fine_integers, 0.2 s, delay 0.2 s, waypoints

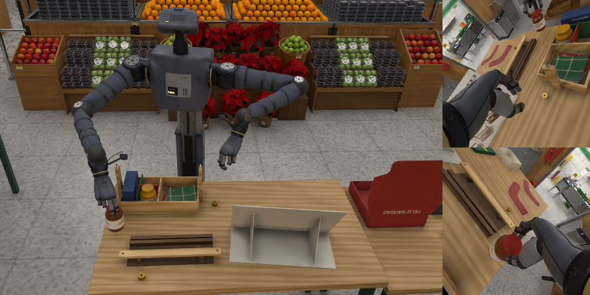R 680 -149 162, 0 0 -100, 84 55 0, 45, tips 15 15 125, 24 76 126, 6 75 125, -10 43 56, -22 42 51. L 402 273 228, 0 0 -100, -90 43 0, 26, tips 15 -26 125, 24 -67 126, 6 -67 126, -10 -40 66, -21 -39 60. Base. Camera 1760 414 1231, -82 -10 -56, -14 99 2
67971,-14894,16197,14956,27615,28,4509,1516,1514,12451,2412,7588,12558,600,7457,12506,-1039,4254,5615,-2175,4164,5127,40228,27253,22757,-16762,26570,37,2570,1476,-2646,12470,2364,-6717,12555,614,-6713,12561,-979,-4025,6584,-2150,-3891,5962,0,0,0

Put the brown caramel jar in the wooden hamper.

59850,-13029,21576,13984,28122,26,2991,1717,4133,11851,2211,5999,12166,600,6174,12115,-1060,4291,5583,-2105,4085,5108,40111,27234,22808,-16756,26558,31,2647,1478,-2665,12466,2363,-6818,12552,611,-6708,12564,-984,-4022,6559,-2130,-3886,5966,0,-1,10
